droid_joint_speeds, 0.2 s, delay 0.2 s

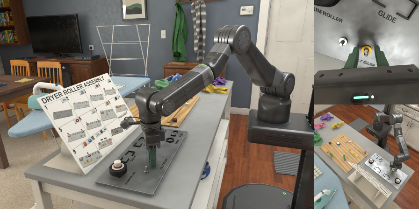R joints -58 65 44 0 71 29, 479 557 26, 0 0 -100, 49 -87 0, 36. Torso joints 430. Base. Camera 183 1220 484, 36 -88 -33, -93 -36 -4

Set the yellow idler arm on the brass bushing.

[0.00, -0.06, -0.01, 0.00, 0.07, 0.00, 0.67, 0.001, 0.000, 0.000, 0.00]
